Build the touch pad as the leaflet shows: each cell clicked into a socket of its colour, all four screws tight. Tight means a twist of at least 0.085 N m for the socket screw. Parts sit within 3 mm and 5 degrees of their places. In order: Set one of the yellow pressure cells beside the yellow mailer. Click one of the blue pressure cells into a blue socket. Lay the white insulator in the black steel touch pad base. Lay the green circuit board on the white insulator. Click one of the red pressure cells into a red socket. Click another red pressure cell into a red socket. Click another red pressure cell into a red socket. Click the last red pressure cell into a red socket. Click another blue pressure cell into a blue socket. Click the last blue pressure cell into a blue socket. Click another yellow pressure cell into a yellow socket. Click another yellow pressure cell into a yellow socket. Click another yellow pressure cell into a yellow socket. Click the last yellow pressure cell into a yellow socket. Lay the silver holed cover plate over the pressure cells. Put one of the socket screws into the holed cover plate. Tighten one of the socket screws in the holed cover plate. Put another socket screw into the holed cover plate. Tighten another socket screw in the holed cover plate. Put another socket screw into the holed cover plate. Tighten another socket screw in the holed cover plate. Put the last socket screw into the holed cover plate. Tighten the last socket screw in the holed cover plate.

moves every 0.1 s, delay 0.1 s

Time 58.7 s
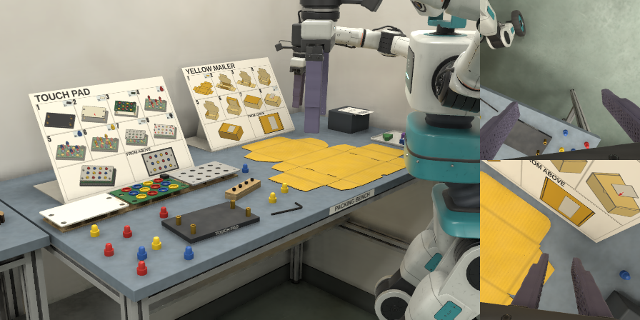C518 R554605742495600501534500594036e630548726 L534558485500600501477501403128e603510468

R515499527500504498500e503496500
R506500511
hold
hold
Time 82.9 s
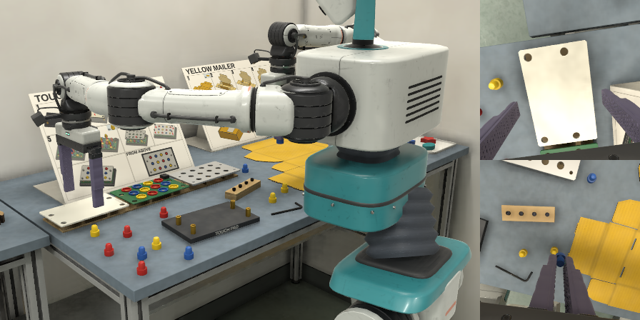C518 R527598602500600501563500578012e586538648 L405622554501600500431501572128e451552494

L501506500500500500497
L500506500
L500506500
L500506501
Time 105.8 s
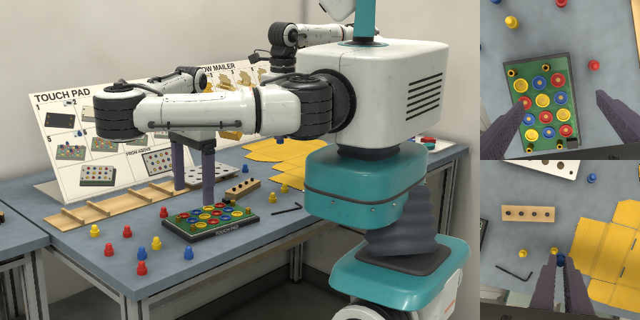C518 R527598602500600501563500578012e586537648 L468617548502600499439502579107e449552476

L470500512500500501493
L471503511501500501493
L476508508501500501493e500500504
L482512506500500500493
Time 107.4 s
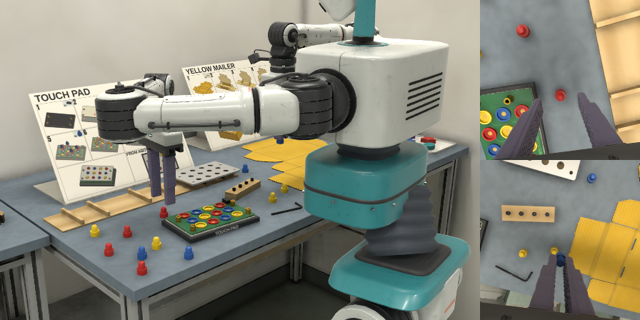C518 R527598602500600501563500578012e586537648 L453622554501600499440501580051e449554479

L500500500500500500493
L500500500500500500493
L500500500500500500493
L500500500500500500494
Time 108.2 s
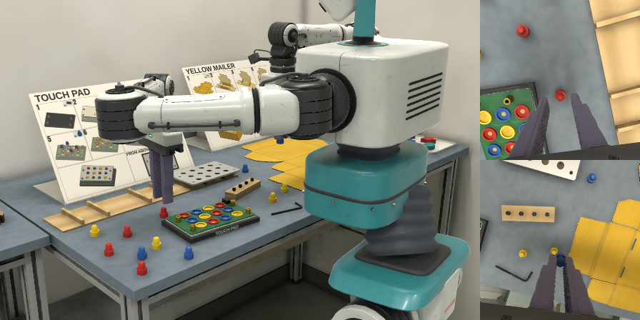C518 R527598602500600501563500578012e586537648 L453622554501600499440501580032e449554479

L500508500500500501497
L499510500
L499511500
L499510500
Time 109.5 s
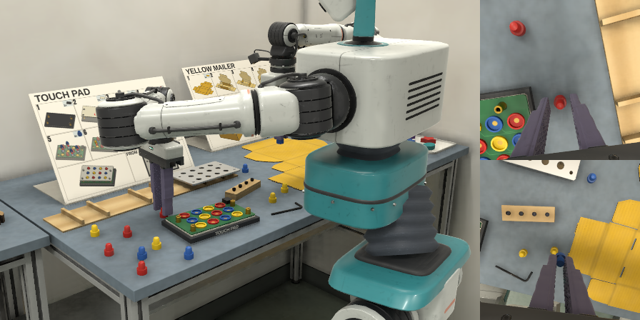C518 R527598602500600501563500578012e586537648 L453629554501600499439501579028e450557480

hold
hold
L500499500500500500474
hold
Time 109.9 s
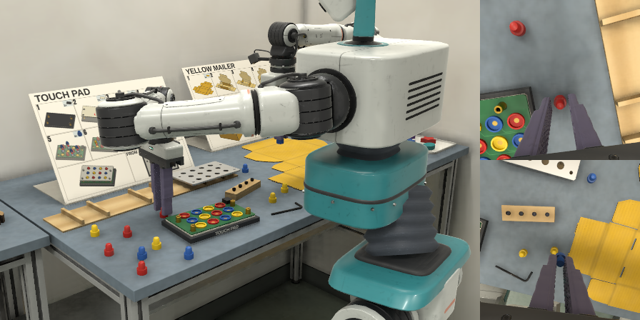C518 R527598602500600501563500578012e586537648 L453629554501600499439501579013e450557480

hold
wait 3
L501496501
L501491501
L501482501
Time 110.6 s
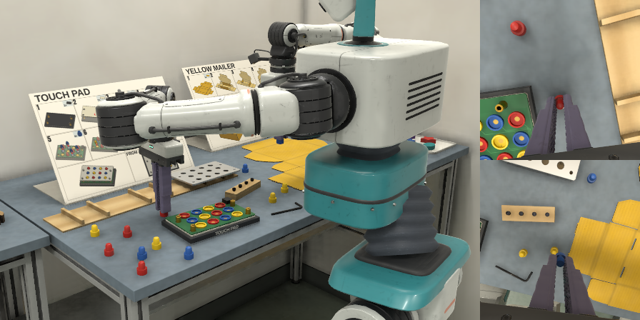C518 R527598602500600501563500578012e586537648 L453627554500600499439501579012e450556480

L503475500
L510472501
L518474502e499486504
L527483503
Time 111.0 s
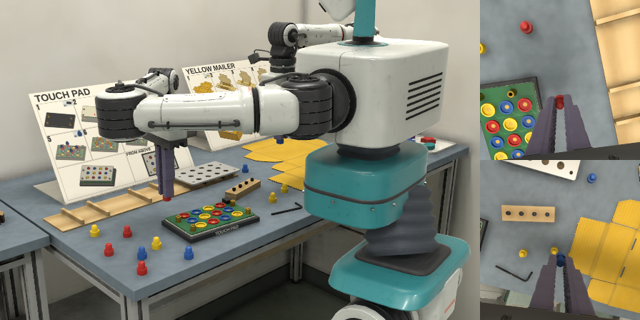C518 R527598602500600501563500578012e586537648 L457616555500600500439500579012e449551480

L535491504
L539497504
L539500503
L537503503
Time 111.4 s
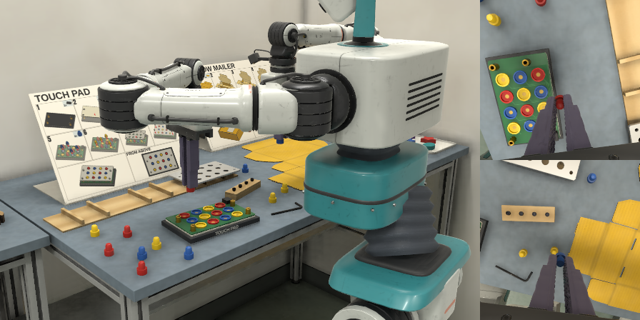C518 R527598602500600501563500578012e586537648 L473614556500600499439500579012e450550486

L533506504500501499500
L525512504
L518517503
L511516502
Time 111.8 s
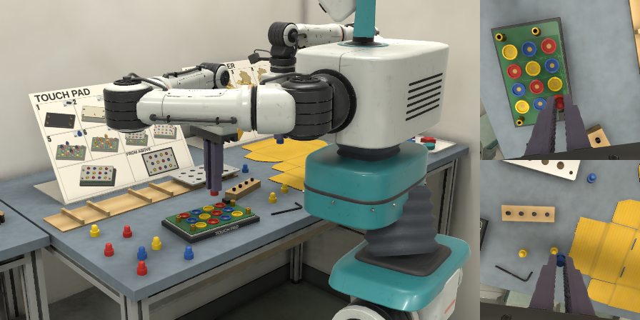C518 R527598602500600501563500578012e586537648 L485619558501600499440501580012e450553492

L505511500
L501505500
L500502500
hold
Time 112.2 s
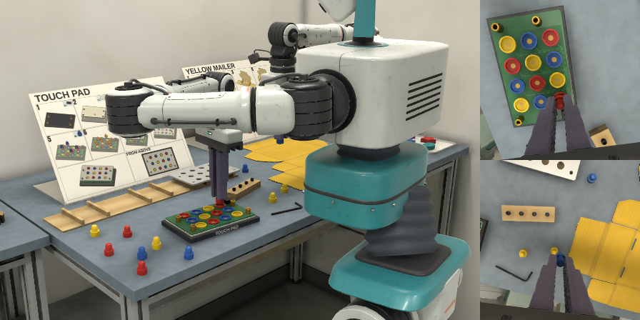C518 R527598602500600501563500578012e586537648 L486622558501600499440501580012e451555493

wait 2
L500500500
L500501500
L501502501
L501502501
L501502501
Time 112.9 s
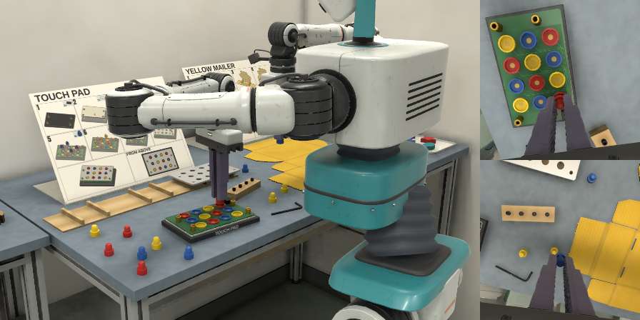C518 R527598602500600501563500578012e586537648 L486622558501600499440501580012e451555493

L500502500
L500503500
hold
L500502500
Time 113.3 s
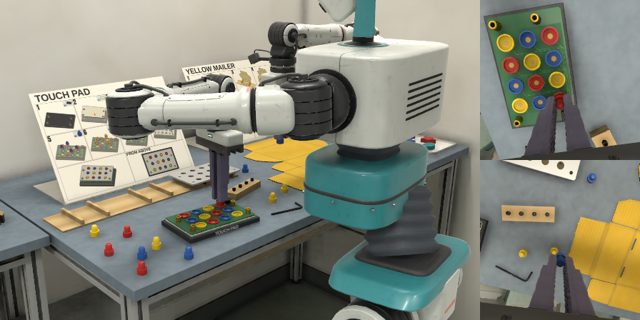C518 R527598602500600501563500578012e586537648 L487623558501600499440501580012e451556493

L500502500
L500502500
L500502500
L500503500
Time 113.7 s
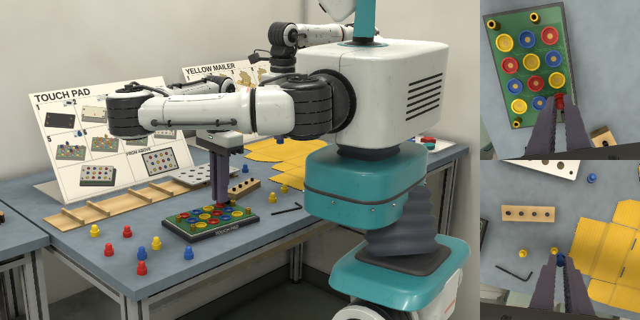C518 R527598602500600501563500578012e586537648 L487624558501600499440501580012e451556493

L499504500
L500504500
Le500498500
L500505500
L500506500
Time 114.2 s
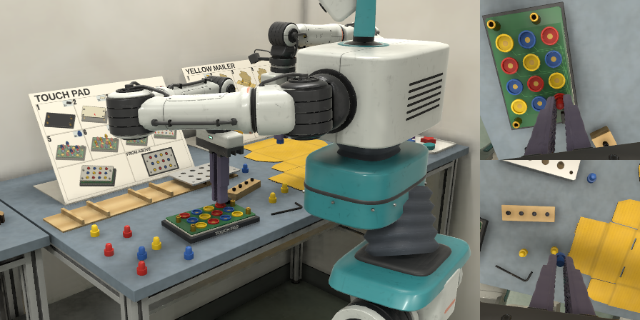C518 R527598602500600501563500578012e586537648 L486624558501600499440501580012e451555493

L500507500
L500507501
hold
L499500500
hold
L500501500
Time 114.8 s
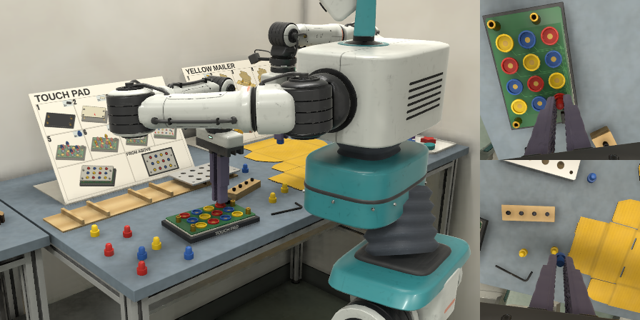C518 R527598602500600500563500578012e586537648 L486624558501600499440501580012e451555493

hold
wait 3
L501500500500500500500
hold
L500500501
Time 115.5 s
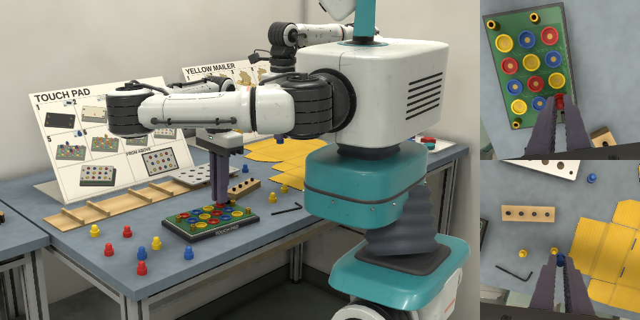C518 R527598602500600501563500578012e586537648 L486624558500600499440501580012e451555493

hold
hold
L500499500
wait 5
L500499500
hold
L500498500
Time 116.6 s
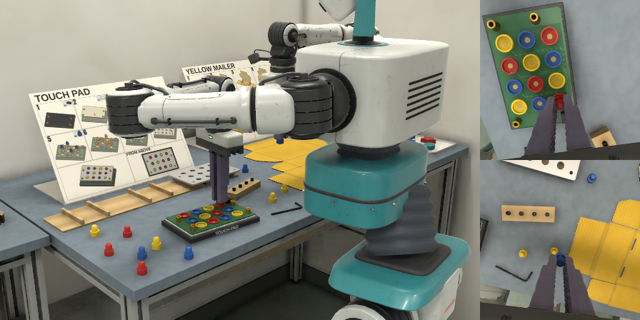C518 R527598602500600501563500578012e586537648 L486624558501600499440501580012e451555493

hold
hold
L500499499
hold
L500499500
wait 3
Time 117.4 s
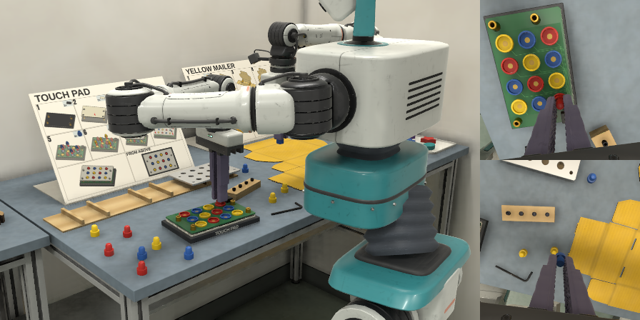C518 R527598602500600501563500578012e586537648 L486623558501600500440501580012e451555493

hold
L500500500
L500501500
L500502500
L500502500
L500502500
hold
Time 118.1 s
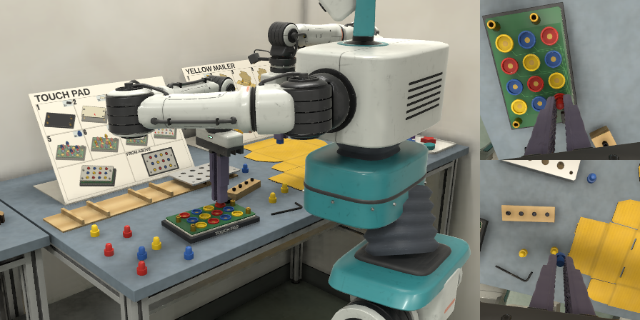C518 R527598602500600501563500578012e586537648 L486624558501600499440501580012e451555493

L500502500
hold
L500500500
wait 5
L500500500500500500515
L500500500500500500511
hold
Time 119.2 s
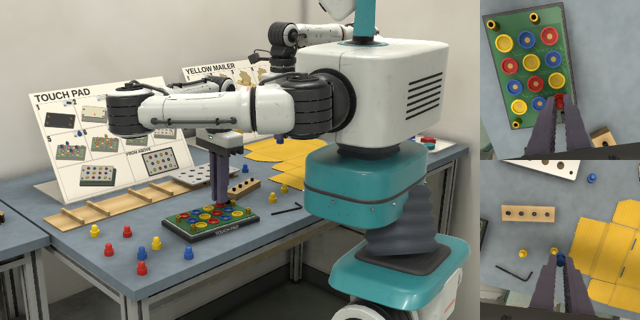C518 R527598602500600501563500578012e586537648 L486624558501600499440501580012e451555493

hold
hold
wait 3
L500496500
L500491499500500500503
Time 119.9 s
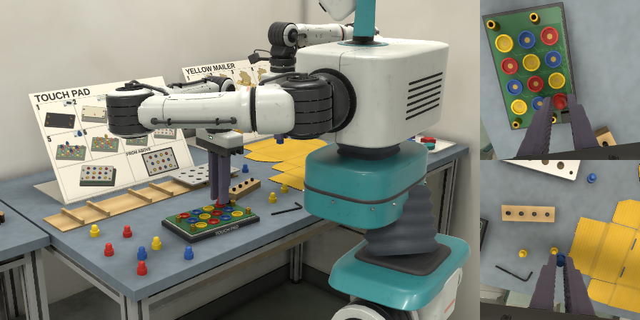C518 R527598602500600501563500578012e586537648 L486624558501600499440501580023e451555493

L496485497
L491482495500500500511
L483485489
L474490483
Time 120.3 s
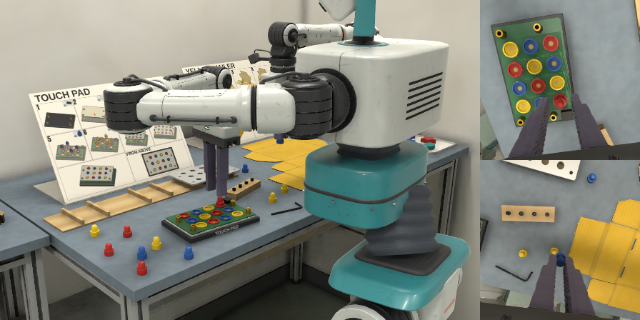C518 R527598602500600500563500578012e586537648 L482617555500600500440501580034e450552488

L469496480
L467499480
L468500480
L468500480
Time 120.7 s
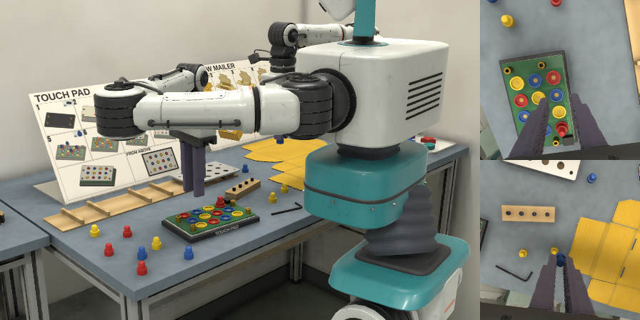C518 R527598602500600500563500578012e586537648 L470616548501600500440501580034e449552478

L468501479
L468501479e503497475
L468501480
L468501480
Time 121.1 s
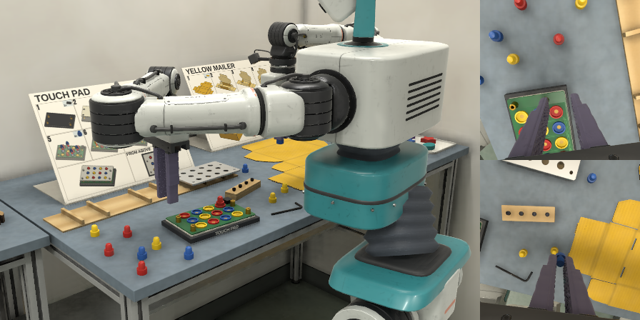C518 R527598602500600500563500578012e586537648 L454616538501600500440501580034e451551463

L467502479
L467504480
L471511483
L477518486
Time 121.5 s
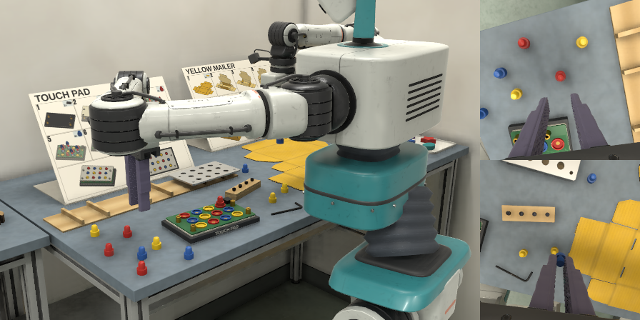C518 R527598602500600501563500578012e586537648 L440619529501600500440501580034e453552455

L485523491
L493525496e501504498
L498519499
L500511500
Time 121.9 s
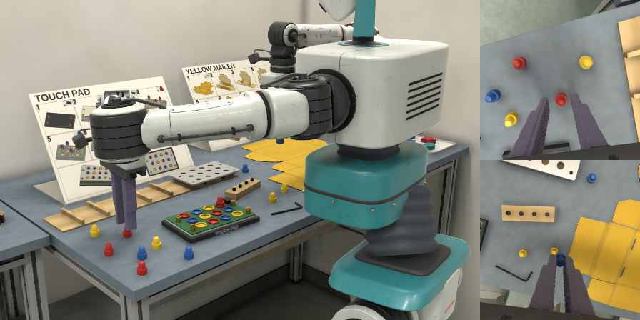C518 R527598602500600501563500578012e586537648 L436627526501600499440501580034e454554454

L500505500
L500502501500499500500
hold
L500500500
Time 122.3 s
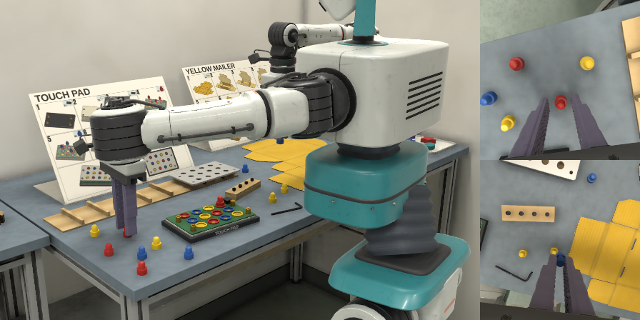C518 R527598602500600501563500578012e586537648 L436629527501600499439501579034e454555455

L500500500500500500466
hold
hold
hold
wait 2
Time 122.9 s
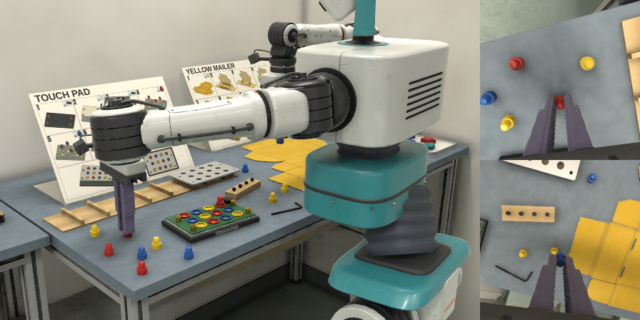C518 R527598602500600501563500578012e586537648 L436629527501600499439501579013e454555454

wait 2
L500496500
L500491500
L501483500
L503476501
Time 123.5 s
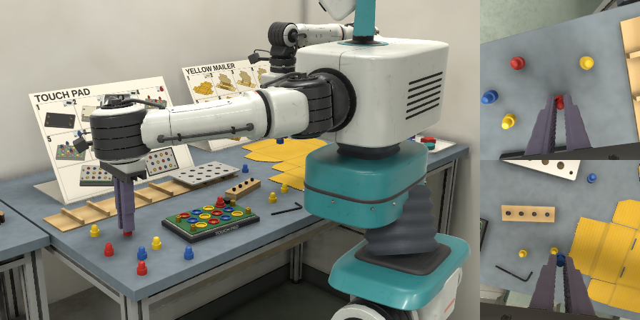C518 R527598602500600501563500578012e586537648 L436627527501600499439501579012e454554454

L507472504
L513474505
L521481509
L527489512
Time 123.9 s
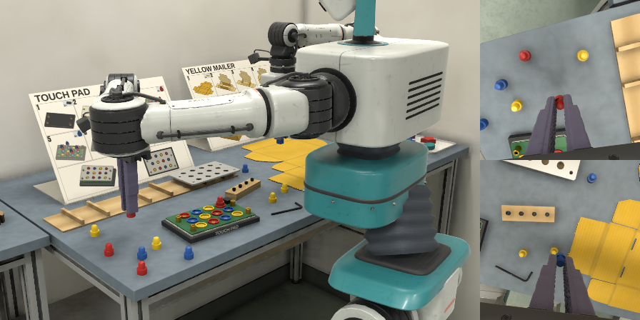C518 R527598602500600501563500578012e586537648 L441615529500600499439501579012e453551455

L530495513
L531498513e496496512
L533500513
L533500513
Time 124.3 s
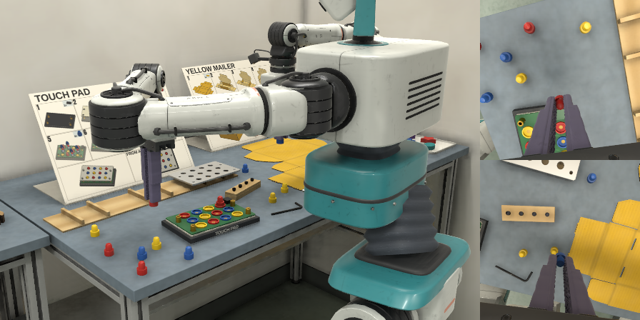C518 R527598602500600501563500578012e586537648 L454613534500600499439501579012e452550461

L533501513
L533501513
L533501513
L533501513
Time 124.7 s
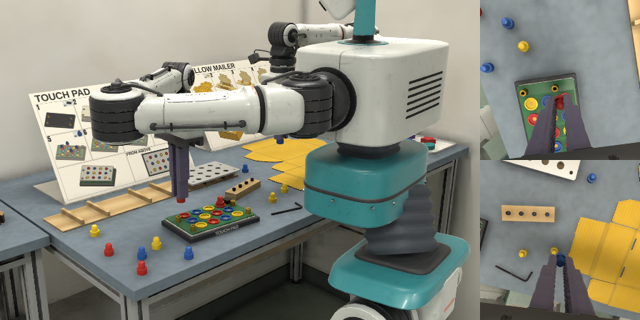C518 R527598602500600501563500578012e586537648 L467614539500600499439501579012e450550467

L531503512
L528506511e498500522
L521512508
L514516505
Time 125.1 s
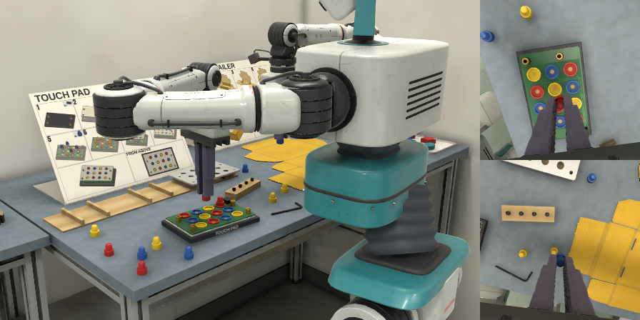C518 R527598602500600501563500578012e586537648 L480615545500600499439501579012e449551477

L508514502
L504510501
L502505501
hold
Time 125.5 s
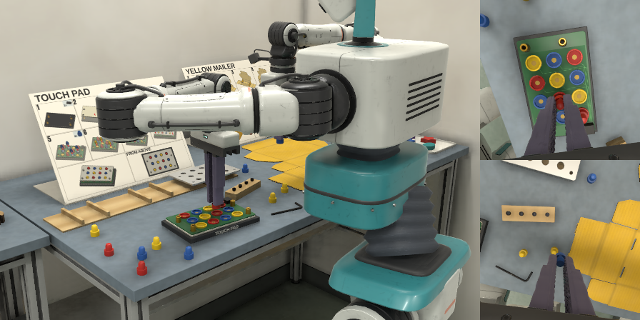C518 R527598602500600501563500578012e586537648 L485621546501600499439501579012e449554481

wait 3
L500501500
L501502500
L501503500
L501503500
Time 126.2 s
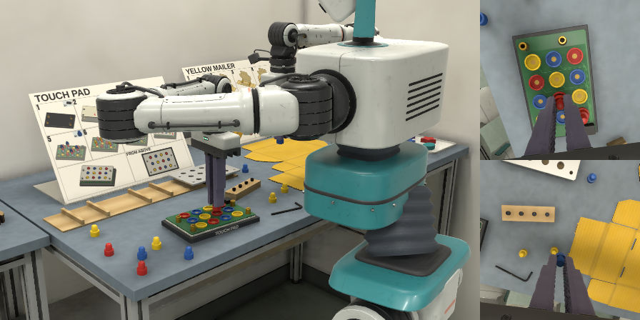C518 R527598602500600501563500578012e586537648 L485622546501600499439501579012e449554481

L500503500
L500502500
L500502500
L500503500
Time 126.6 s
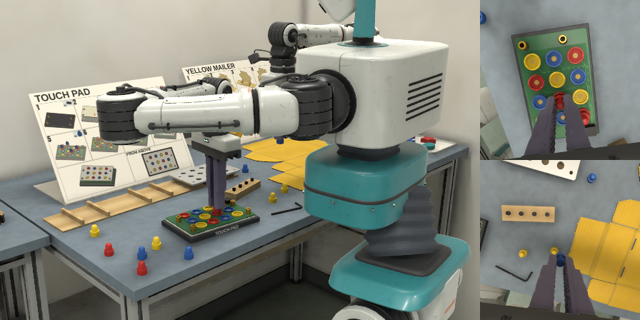C518 R527598602500600501563500578012e586537648 L485623546501600499439501579012e449555481

L500503500
L500502501
L500502501
L500503501
